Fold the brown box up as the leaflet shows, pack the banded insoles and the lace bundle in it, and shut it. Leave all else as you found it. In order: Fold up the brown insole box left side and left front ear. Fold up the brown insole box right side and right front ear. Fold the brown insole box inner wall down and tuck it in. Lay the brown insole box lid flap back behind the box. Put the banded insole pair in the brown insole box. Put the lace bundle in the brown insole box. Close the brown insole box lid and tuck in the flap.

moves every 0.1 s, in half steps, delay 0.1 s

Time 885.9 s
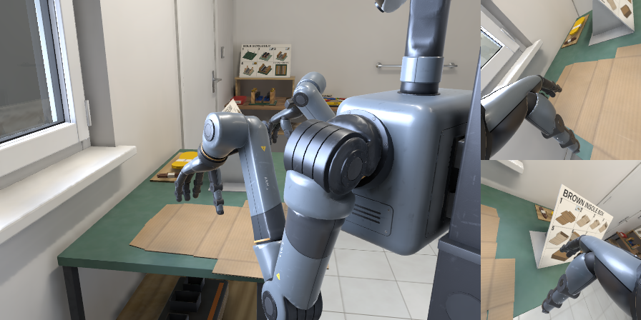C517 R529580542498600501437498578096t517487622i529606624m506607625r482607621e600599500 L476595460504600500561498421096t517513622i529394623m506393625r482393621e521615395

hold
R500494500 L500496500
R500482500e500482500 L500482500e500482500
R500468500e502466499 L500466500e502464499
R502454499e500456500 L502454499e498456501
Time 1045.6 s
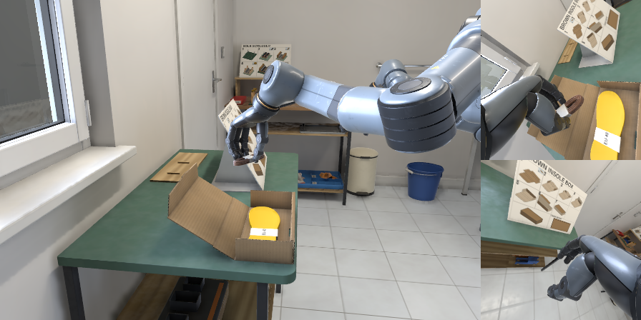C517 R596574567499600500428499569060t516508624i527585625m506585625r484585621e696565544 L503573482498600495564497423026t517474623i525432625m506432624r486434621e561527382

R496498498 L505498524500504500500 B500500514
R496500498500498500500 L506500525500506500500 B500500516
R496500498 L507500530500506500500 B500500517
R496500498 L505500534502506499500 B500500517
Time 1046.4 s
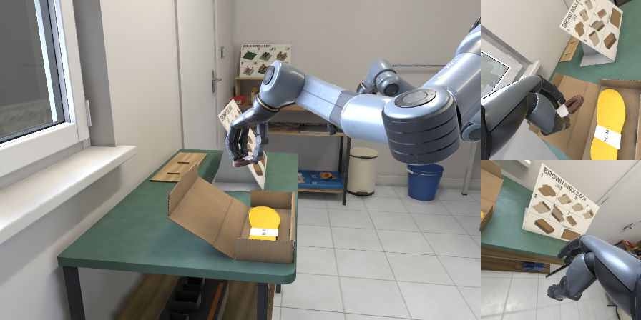C517 R582574557499600500420499560060t516508624i527585625m506585625r484585621e684565548 L503573479498600495566498425026t517474623i525432625m506432624r486434621e563532381

R499500498 L506500543500508500500 B500500521
R499500498 L507498544500508500500 B500500522
R498500497 L508500546500508500500 B500500523
R498500497 L507500544500508500500 B500500523
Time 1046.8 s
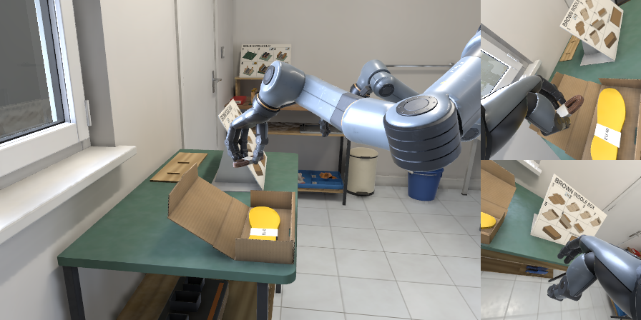C517 R576574552499600500416499555060t516508624i527585625m506585625r484585621e679565549 L503573478498600495566497425026t517474623i525432625m506432624r486434621e563534381

L507500547501510502500 B500500523
R499500498500498500500 L509500550501510502500 B500500524
L509498550500508500500 B500500524
L508498551502508499500 B500500524
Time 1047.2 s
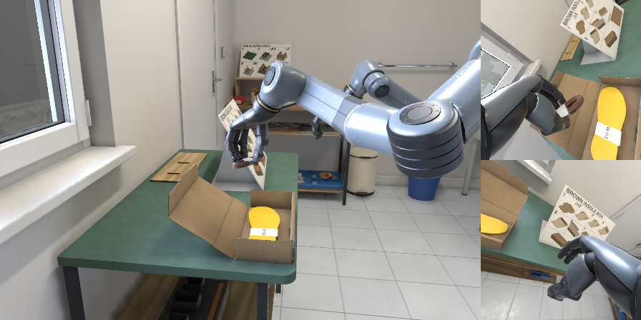C517 R569574545499600500412499548060t516508624i527585625m506585625r484585621e672565549 L503573477498600495566498425026t517474623i525432625m506432624r486434621e565536382

L508500551500510500500 B500500524
R499500498 L508500551500510500500 B500500525
L508498551500510500500 B500500525
L509500553501510502500 B500500525
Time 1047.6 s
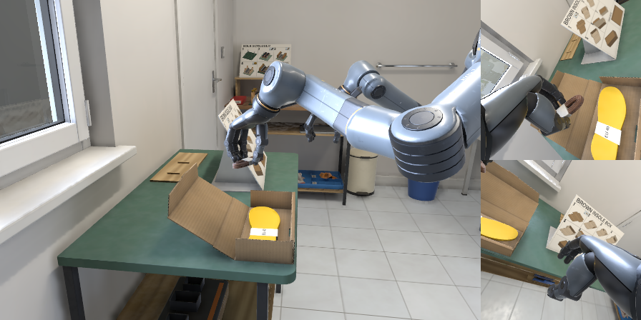C517 R561574536499600500408499540060t516508624i527585625m506585625r484585621e662565550 L503573477499600495566497425026t517474623i525432625m506432624r486434621e567538383

L507500554501510502500 B500500524
R501498502 L509500553502510499500 B500500524
L509498553500508500500 B500500523
R501500502 L509498553500508500500 B500500523
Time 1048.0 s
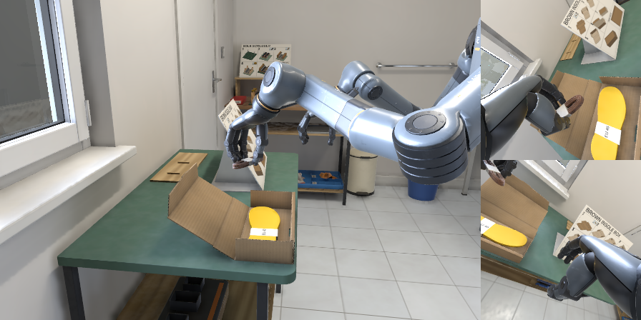C517 R556573530499600500406499534060t516508624i527585625m506585625r484585621e657565549 L503573477499600495567497425026t517474623i525432625m506432624r486434621e568539384

L508500551500510500500 B500500522
R501500502 L506500550501510502500 B500500522
L507500547501508502500 B500500522
R501500502 L507498547500508500500 B500500521
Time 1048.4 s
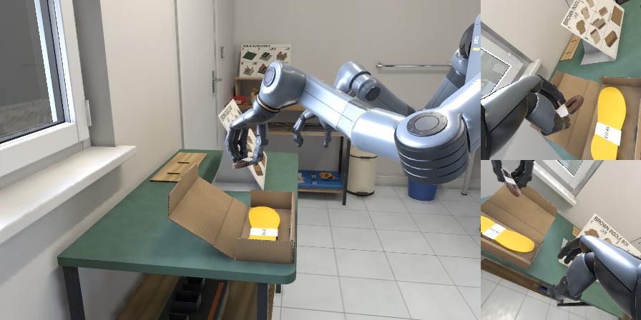C517 R551574521499600500404499526060t516508624i527585625m506585625r484585621e649565549 L503573477498600495567498425026t517474623i525432625m506432624r486434621e570540385

R501500502500502500500 L508498546500508500500 B500500520
R502500503 L507498547500508500500 B500500519
R502500503 L506500543500508500500e487492527 B500500519
R502500503 L506500543501508502500e488492524 B500500518
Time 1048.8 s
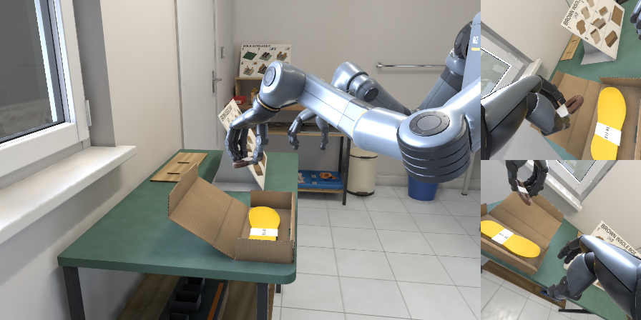C517 R548574515499600500402499521060t516508624i527585625m506585625r484585621e644565548 L503573478498600495566497425026t517474623i525432625m506432624r486434621e571539387

R502500503 L507500540501508502500 B500500517
R502500503500502500500 L507500537500508500500t500490498i500507498m500502500r500503499 B500500515
R504498505 L507500537502506499500 B500500514
L506498535500506500500 B500500513
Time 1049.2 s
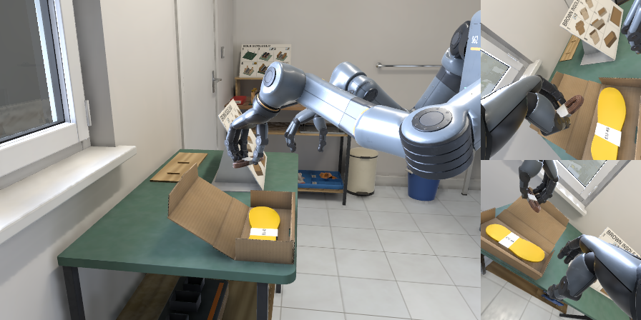C517 R545574510499600500402499518060t516508624i527585625m506585625r484585621e640565547 L503573479498600495566498425026t517474623i525432624m506432625r486435621e572539388

R502500503 L505500531500506500500 B500500513
R501500504 L504500529500504500500 B500500511
R501500504500502500500 L504500526500504500500 B500500510
R504500505 L503498525500504500500 B500500508
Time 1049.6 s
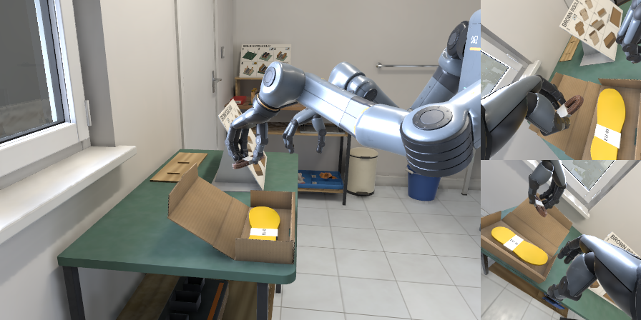C517 R544574507499600500401499515060t516508624i527585625m506585625r484585621e638565546 L503573480498600495566497425026t516474623i525432624m506432625r486436620e573538390

R504500505 L504498522500504500500t502489498m500504498r500501500 B500500508
R502498503 L504500519500504500500 B500500506
R502500503 L503500515501504502500 B500500505
R504500505500502500500 L502500513 B500500503
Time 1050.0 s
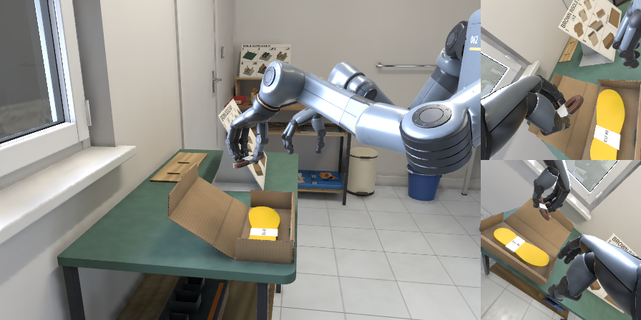C517 R543574506499600499401499513060t516508624i527585625m506585625r484585621e637565546 L503573481498600495565498424026t517474623i525432624m506432625r486437620e574538391

R502500506 L501500512500502500500
R502500506 L501498509
R504500505500502500500 L502498506
R502500503 L502500506500502500500
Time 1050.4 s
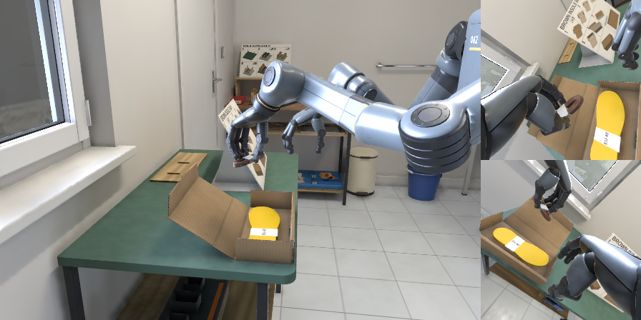C517 R544574506499600499401499514060t516508624i527585625m506585625r484585621e637565546 L504573482498600495564498423026t517474623i525432624m506432625r486437620e573538392

hold
hold
hold
R500504500 L500504500
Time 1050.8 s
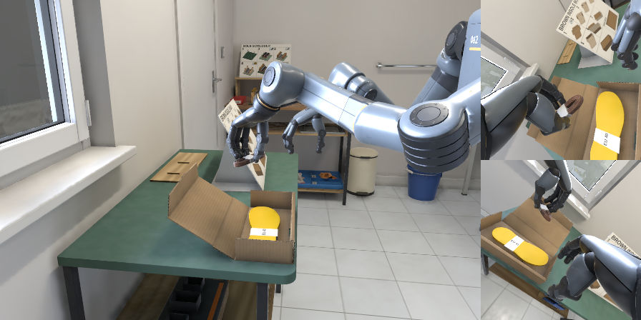C517 R544574507499600499401499515060t516508624i527585625m506585625r484585621e638565546 L504573483498600495564497423026t517474623i525432624m506432625r486437620e573538392

R500518500e500518500 L500518500e500518500
R500534500e500536500 L500534500e500536500
R500546500e503544500 L500548500e500544500
R500550500e504542499 L500550500e503544500
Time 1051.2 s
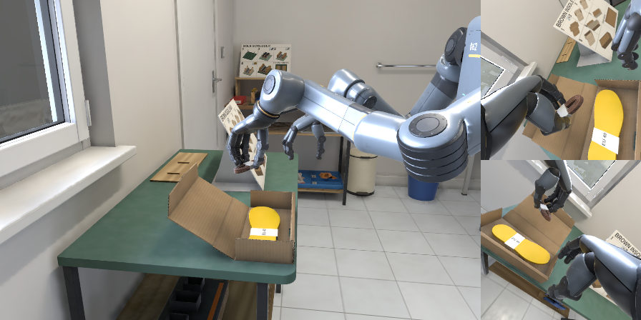C517 R544581507499600499401499515060t516508624i527585625m506585625r484585621e638572546 L504580483498600495563498423026t517474623i525432624m506432625r486437620e573544392

R500546500e503540500 L502546499e502542499
R502540499e500540500 L502540499e500540500
R502538499e497540500 L502536499e500540500
R500532500e494540499 L500532500e497538500
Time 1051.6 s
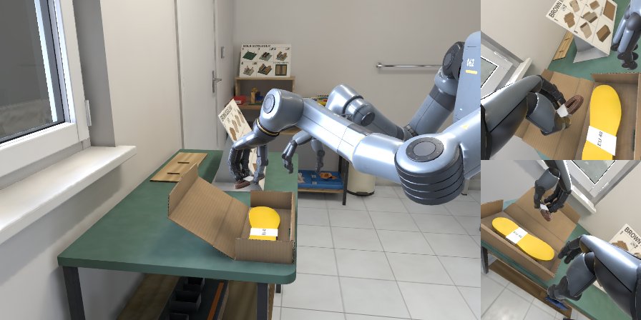C517 R544591507499600500401499515060t516508624i527585625m506585625r484585621e638581546 L504590483498600495564498423026t517474623i525432624m506432625r486437620e574553392

R500518500e493532500 L500520500e497528500
hold
Lt503489497m500503499
hold
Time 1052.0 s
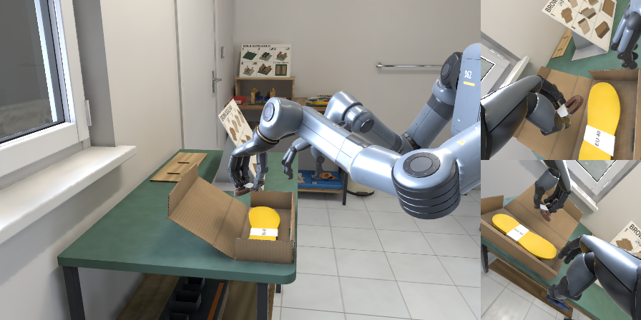C517 R544593507499600499401499515060t516508624i527585625m506585625r484585621e637585546 L504592483498600495564498423026t517474623i525432624m506432625r486437620e573557392

R500502500
hold
L502504499500496500500
L505510496500488500500
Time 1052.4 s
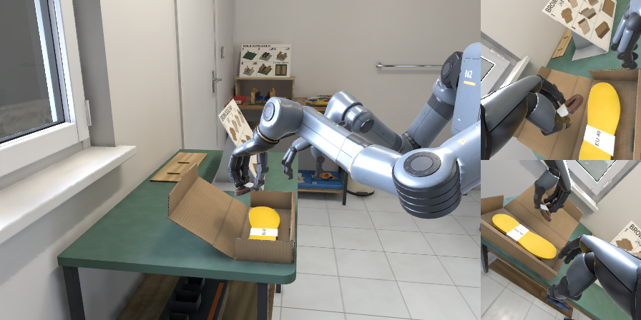C517 R544593507499600499401499515060t516508624i527585625m506585625r484585621e637585546 L504593483498600495565498424025t518474623i525432624m506432625r486437620e573557392

L509516491500480500500
L512522489500472500500t500489498i500508498
L513524488500466500500
L515526489500464500500
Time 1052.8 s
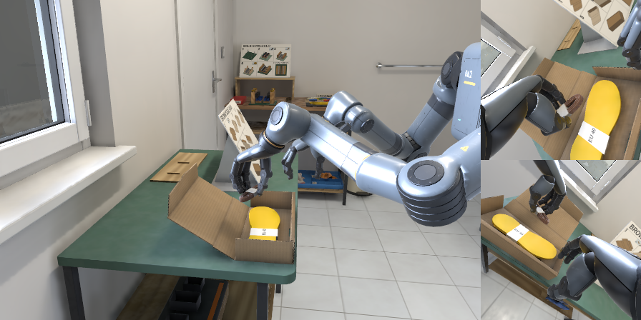C517 R544593507499600499401499515060t516508624i527585625m506585625r484585621e637585546 L506596481499600495576498436026t518474623i525432624m506432625r486437620e575560392

L513524491500466500500
L515526489500466500500
L515528489500468500500
L513534491500470500500
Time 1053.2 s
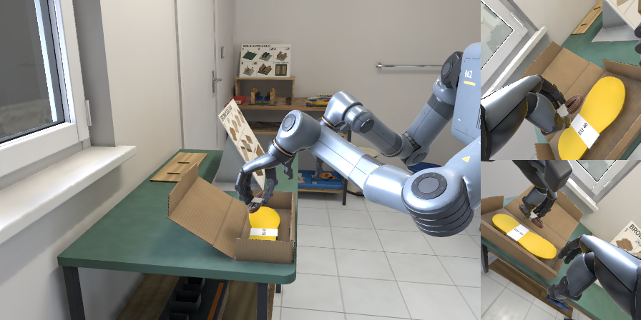C517 R544593507499600499401499515060t516508624i527585625m506585625r484585621e637585546 L508602478501600496591498458026t517474623i525432624m506432625r486437620e579566393

L511544492498478501500
L511558495498488501500
L509560496
L506548498
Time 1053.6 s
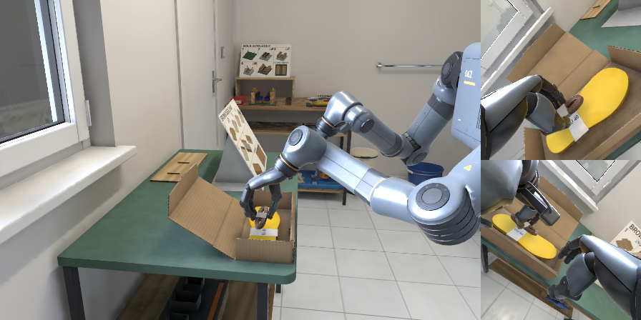C517 R544593507499600499401499515060t516508624i527585625m506585625r484585621e637585546 L511614476501600495596498471026t517474623i525432624m506432625r486437620e584571395

L502534499e504502499
L500524503e498500501
L498514501
Lt502489497i500507498r499498501
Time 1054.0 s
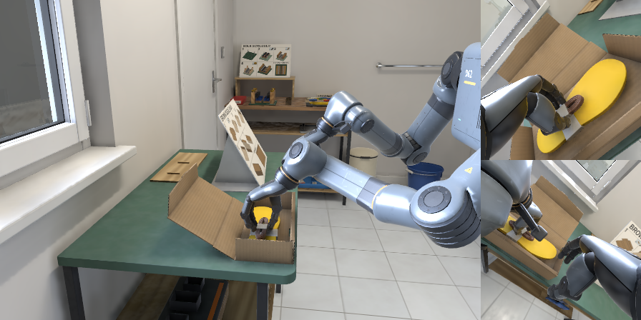C517 R544593507499600500401499515060t516508624i527585625m506585625r484585621e638585546 L511619476500600495596498471026t517474623i525432624m506432625r486437620e585572395

hold
hold
L500500500500500500500
hold
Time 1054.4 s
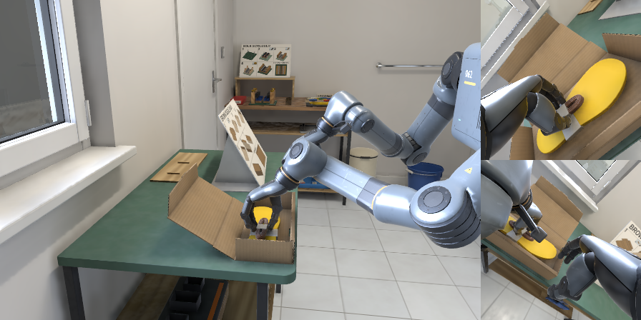C517 R544593507499600500401499515060t516508624i527585625m506585625r484585621e637585546 L511619476500600494596499471025t518474623i525432624m506432625r486437620e584572395

hold
hold
hold
Lt500492499i500505499r500499500
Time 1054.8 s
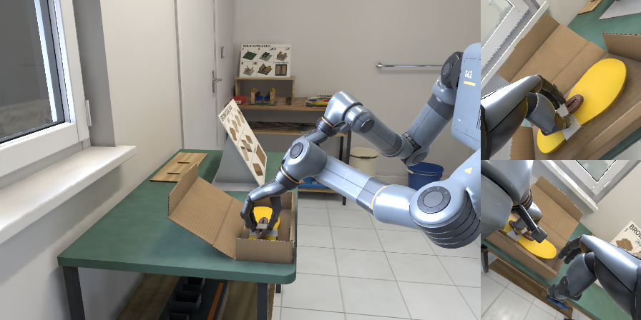C517 R544593507499600500401499515060t516508624i527585625m506585625r484585621e637585546 L511619476500600494596499471025t518474623i525432624m506432625r486436620e585572395

Lt500498500i500502500m500501500r499500500
Lt500501500i500499500m500499500
Lt500501500i500498500m500498500r500498500
Lt500502500i500498500m500497500r500497500
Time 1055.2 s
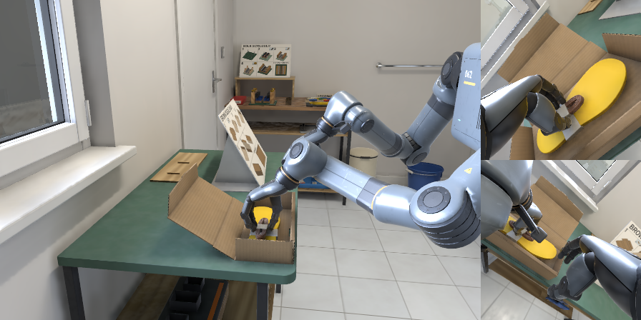C517 R544593507499600499401499515060t516508624i527585625m506585625r484585621e637585546 L511619476500600494596499471029t518476624i526430625m506431625r486436620e585572395

Lt500502500i500497500m500497500r500496500
Lt500506500i501494500m500493500r499491501
Lt500507500r499490501
Lr499491501
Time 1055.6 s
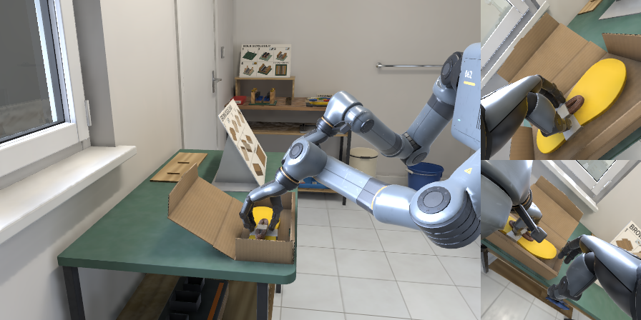C517 R544593507499600499401499515060t516508624i527585625m506585625r484585621e637585546 L511619476500600495596498471039t518481624i526425625m506425625r485428621e585572395

Lt499503500m500498500
Li500499500
hold
L499494498t500502500i500497500m500498500r500497500
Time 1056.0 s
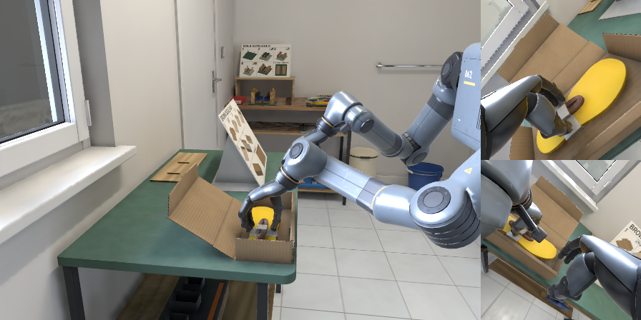C517 R544593507499600499401499515060t516508624i527585625m506585625r484585621e637585546 L511619476500600495596498471044t517484624i526423625m506423625r485423621e585572395

L498468497500500497500t500508500i501492500m500492500r499492500
L495440494
L490428490501500502500
L483428487t500498500i500501500m500501500r500504500
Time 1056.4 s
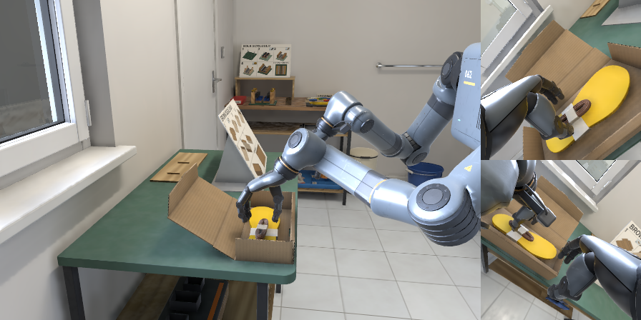C517 R544593507499600499401499515060t516508624i527585625m506585625r484585621e637585546 L510609475500600495596498471058t517491624i527416625m506416625r484416621e583570393

L463432487504500505500t501488499i500506500m500504499
R499502491500498503500t500498500i500502500m500503500r500502500 L448438486505498506500t500496500i500503500m500503500r500502500
R490512453503494510500t500492500i501508500m500508500r499508500 L437442481505498511500t500495500i500503500m500502500r500502500e476468495
R482520417503492518500t500487500i501513500m500513500r499513500 L435446478505500514500t501486498i499509499m500505499
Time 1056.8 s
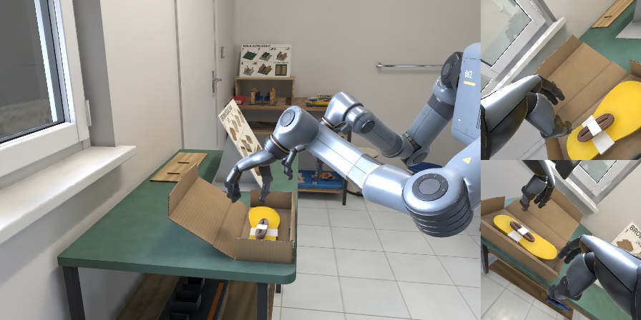C517 R543594502495600500401495513065t516506624i527587625m506588625r484588621e637585545 L499594472495600498596504472048t517484623i527420625m506419624r484419621e578564393

R480524404504490522500t501483499i502516500m500516500r499516500 L431446473505500514500t500501500i500501500m500502500
R490530411505490524500t501485498i501513499m500515500r499514500 L430446472507500513500
R517542438503492525500i501508498r499509500 L428446476507500513500t499509501
R543554464503496525500 L428448483505500514500
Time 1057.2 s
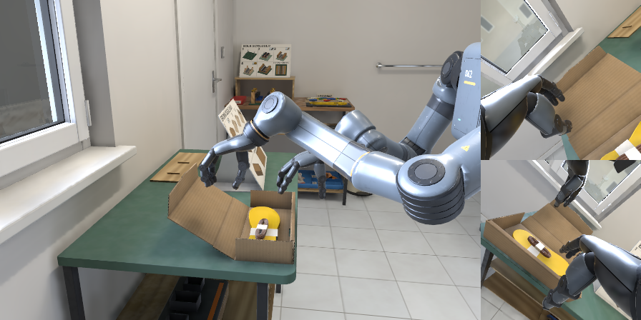C517 R541601484478598503403478505096t517488622i529605624m506606625r482606621e639588540 L482582466486599503595514472046t517484623i526421625m506421624r485421621e574558392

R549554482502498520500 L427456491504498512500
R537548490499498513500e551500515 L427476501504498509500t500499500r500502500
R518542497499500506500 L423502516t500495500i500503500m500501500
R504536502 L424522528502500503500t500496500m500503500r500503500
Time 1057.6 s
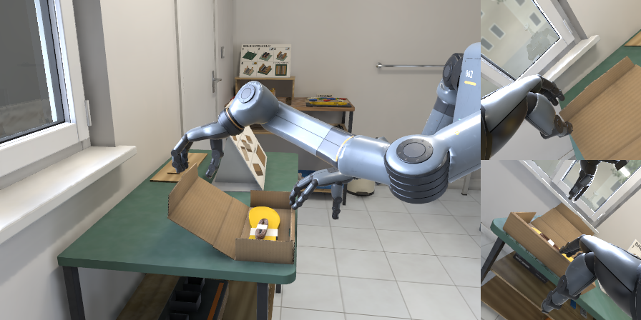C517 R548611481467594504406467504096t517487622i529602625m506607625r482607621e650589542 L466577466480598505594521474046t517484624i526421625m506421624r485422621e569551400

R501534504 L442534532t500495500i500505500m500505500r500505500
R501540504i500504499m500498500 L462544525t500496500i500505500m500505500r500505500
R498538504 L478550514t500496500i500505500m500505500r500505500
Rm500494502 L486556505t500496500i500504500m500505500r500506500
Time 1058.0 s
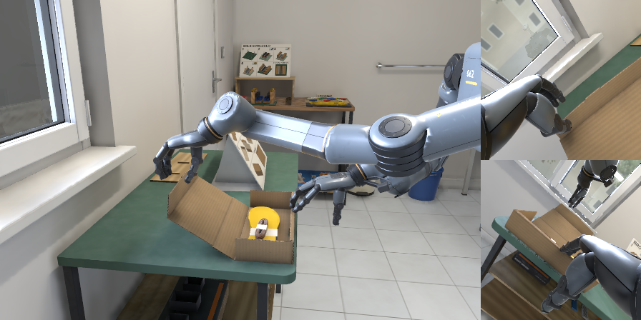C517 R549613481463593503407463504096t517487622i529609622m506613622r482608620e652588542 L457584472479598506594522473035t517478624i526427625m506427624r485427621e567547413

Rm500492502 L491558501t500496500i500505500m500505500r500506500
R496528505501500487500i500497501m500490503r500498501 L494554502t500496500i500504500m500505500r501506500
Rm500488503 L497548502t500496500i500504500m500505500r501506500
Ri500495502m500487504r500497501 L497542502t500496500i500505500m500505500r501506500
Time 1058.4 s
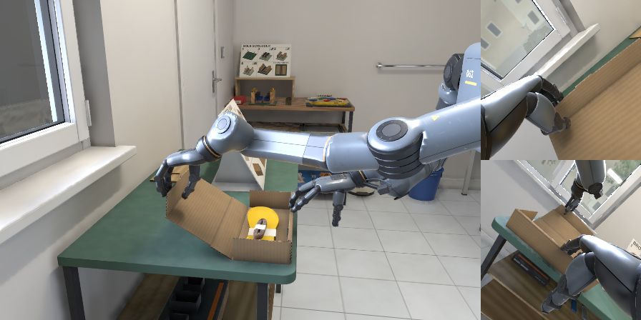C517 R548613481462592503408462504096t517487622i529610622m506614622r482609620e652588543 L456595472479598506594522474025t517474624i525432625m506433624r486435621e569549416

Rm500486504 L497526502t500496500m500505500r501506500
Ri499494502m500485504 Lt500496500i500505500m500505500r501506500
Ri499494502m500484504r500497501 Lt500495500i500505500m500505500r500505500
Ri499494502m500483504r500497501 Lt500495500i500505500m500505500r501506500
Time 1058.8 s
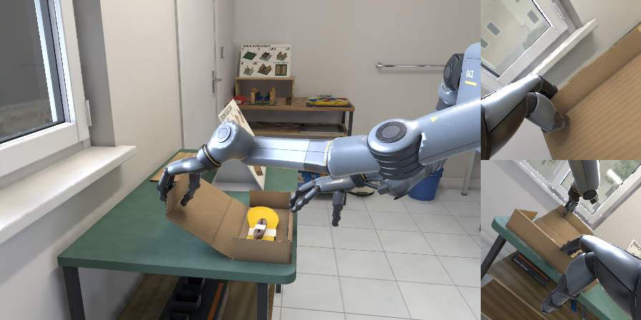C517 R548613481462592503408462504096t517487622i529608622m506612623r482608621e652588543 L456598472479597506594522474015t517469624i525438625m506439625r486441622e569550417

Ri499493502m500482504r500497501 Lt500495500i500505500m500505500r500501499
Rm500482504 Lt500495500i500505500m500505500
Ri499493502m500481504 Lt500495500i499505500m500505500
Rm500481504r500498501 Lt500495500i500500499m500500499
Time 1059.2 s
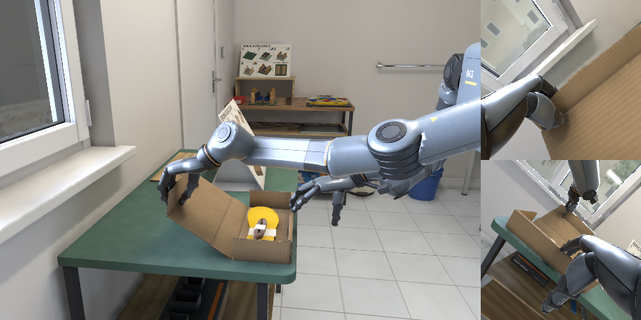C517 R548613481461592503408461504096t517487622i529606623m506610624r482606621e652588543 L456598472478597506594522474004t517464624i524442625m506444625r486442621e569550417

Rm500481504 Lt500495500m500499500
Rm500480504 Lt500496499i500504499m500502499
Ri499494502 Lt502485494i499512497m500507498r500502500
Rm500479504r500499500 Lt503474487i498519493m500511496r500503499
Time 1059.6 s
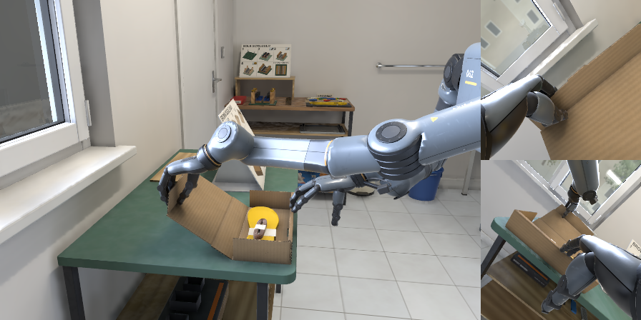C517 R548613481461592504408461504096t517487622i529605623m506610624r482606622e652588543 L456598472479597506594522474000t517460624i524444625m506444625r486442621e569550417

Ri499493502 Lt504469483i498521491m500511495r500504499
Ri499492502m500479503 Lr500504499
Ri499492502r500501500 Lt505470484m500511495
Ri499491502m500478503 Li498521490
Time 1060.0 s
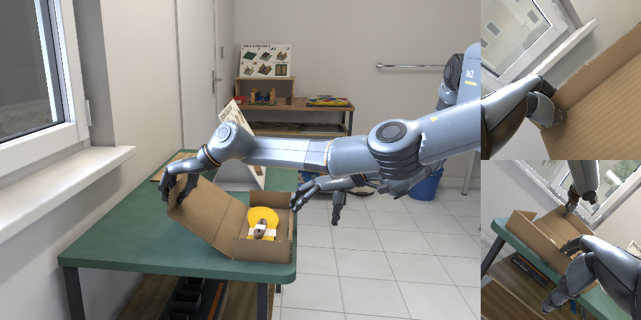C517 R548612481461592503408461504096t517487622i529604624m506609624r482605622e652588543 L456598472479598506594522474000t517458623i524445625m506445625r487445620e569550417

Ri499490503 L493506500r500503499
Ri499489503 L493508500
Ri499488503 L494506502
Rm500478502
